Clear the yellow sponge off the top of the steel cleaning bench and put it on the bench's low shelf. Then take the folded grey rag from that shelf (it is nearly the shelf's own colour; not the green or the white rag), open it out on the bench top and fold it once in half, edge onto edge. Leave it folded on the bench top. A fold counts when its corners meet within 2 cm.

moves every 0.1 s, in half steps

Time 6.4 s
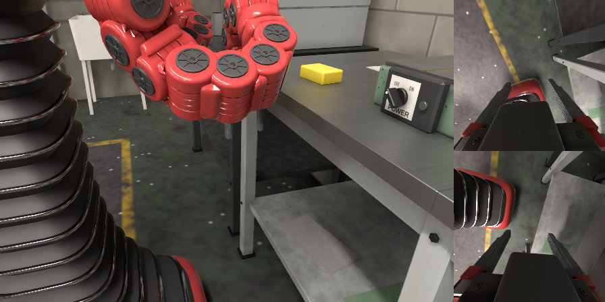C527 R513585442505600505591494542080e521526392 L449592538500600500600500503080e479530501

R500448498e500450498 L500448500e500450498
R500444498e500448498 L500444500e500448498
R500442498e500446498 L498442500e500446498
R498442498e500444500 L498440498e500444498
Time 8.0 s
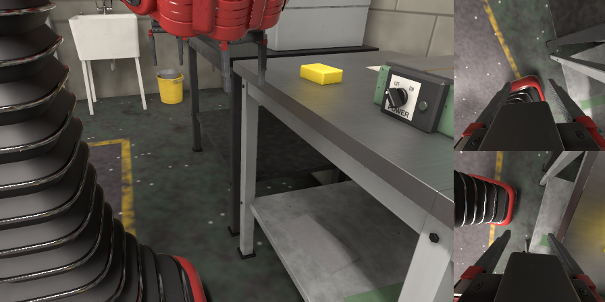C527 R512556442504600505591494542080e520496391 L449562538500600500600500503080e478500500

L500496500
hold
hold
hold
R512492505502500500500
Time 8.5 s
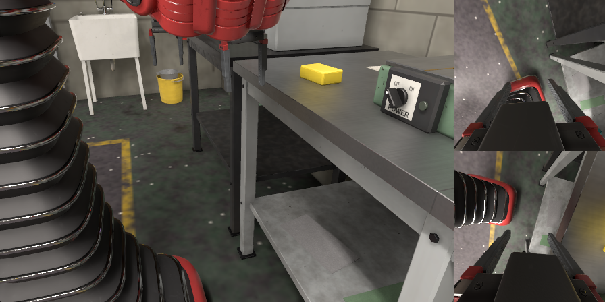C527 R513556442505600505591494542080e520496391 L449562538500600500600500503080e478500500

R527486514504500498500
R556474532508500494500
R579464547509500491500
R598458558511500489500e524480533
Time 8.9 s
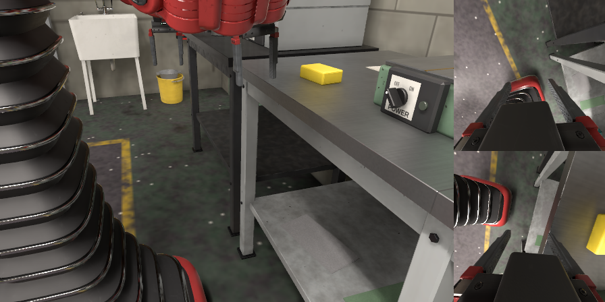C527 R522552447507599509590490542080e522494393 L449562538500600500600500503080e478500500

R608456561509500489500e523488543
R612458563507500490500e519490553
R614462565 Le502500498
R612470563500500498500
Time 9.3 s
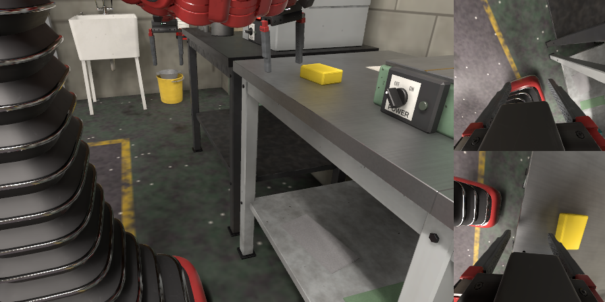C527 R537547456511599512590485541080e526492401 L449562538500600500600500503080e478499500

R608478561496500502500
R604482557492502505500
R598488554490502505500
R583490547490500505500
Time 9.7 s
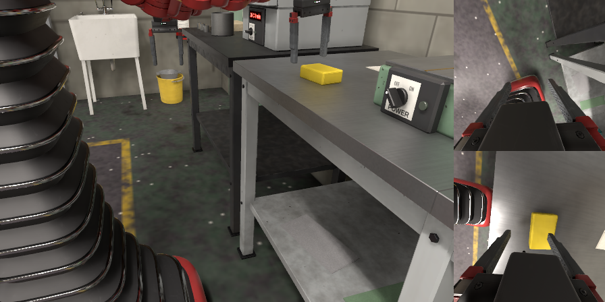C527 R555544466507599509591489541080e527488418 L449562538500600500600500503080e478500500

R564494536490500505500
R540498524492498503500
Re489480551
R506498502
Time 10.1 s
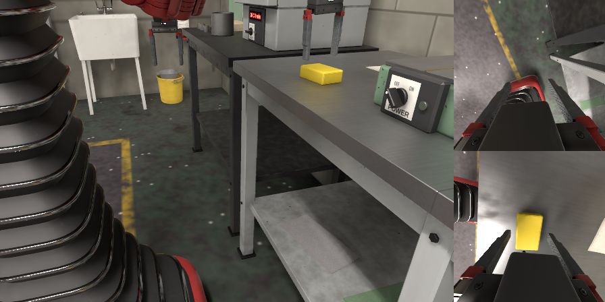C527 R564544471504600505591495542080e526483434 L449562538500600500600500503080e478500500

hold
hold
hold
R502506496504500504500
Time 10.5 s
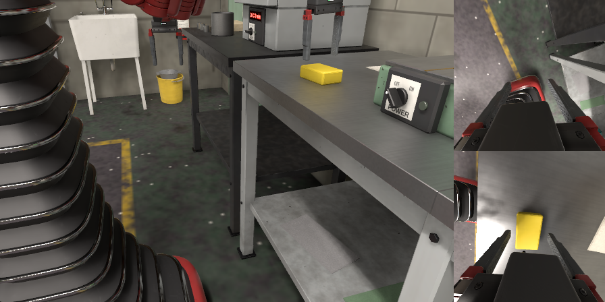C527 R564543471505600505591494542080e525483434 L449562538500600500600500503080e478500500

R503518492509500509500
R505534486513500515500
R507548484515498519497
R503558488
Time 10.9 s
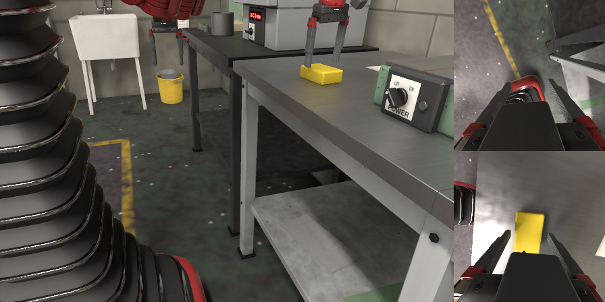C527 R565548470498600510591497542080e528484431 L449562538500600500600500503080e478500500

R501560490507500510500
R498542496
R498522498
hold
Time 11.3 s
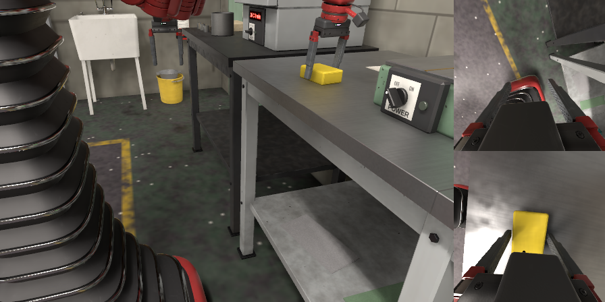C527 R565556469494599513591500542077e530488430 L449562538500600500600500503080e478500500

R500500496500500500497
R500498496500500500496
hold
R498498498500500500497
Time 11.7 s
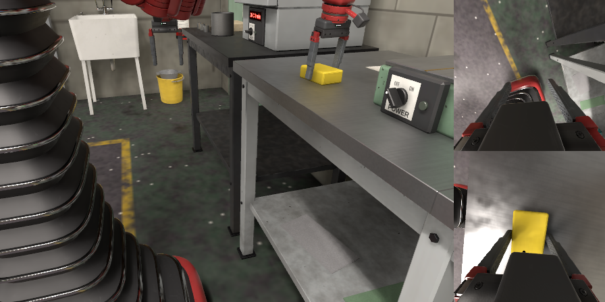C527 R565556469494599512591500542070e530488430 L449562538500600500600500503080e478500500

hold
R498498498500500500497
hold
R498498496500500500497
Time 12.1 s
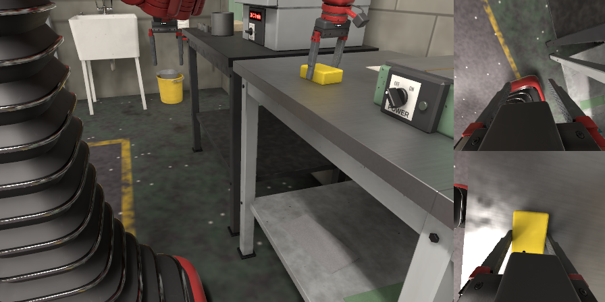C527 R565556469494599512591500542067e530488430 L449562538500600500600500503080e478500500

hold
R498498498502500500497
hold
R500498498500500500497
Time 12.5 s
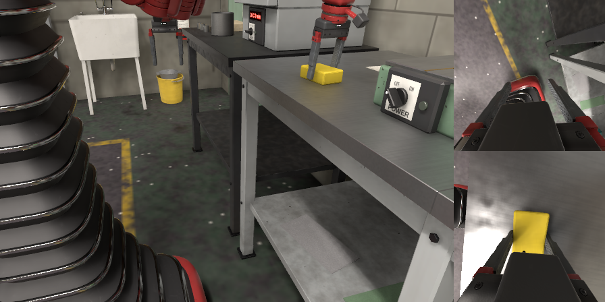C527 R565556469494599513591500542059e530489430 L449562538500600500600500503080e478500500

hold
hold
R498496496500500500497
hold
